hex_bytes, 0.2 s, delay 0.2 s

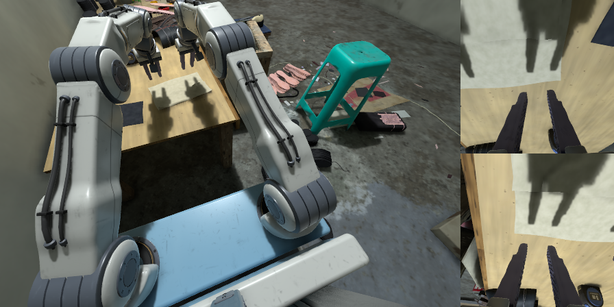R -190 419 732, -24 89 39, -86 0 -51, 30. L -317 419 656, -23 90 37, -86 0 -52, 30. Camera 899, 0 84 54, 100 0 0

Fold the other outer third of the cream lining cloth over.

83D80387B800800800A028387FD87D800800800A0B
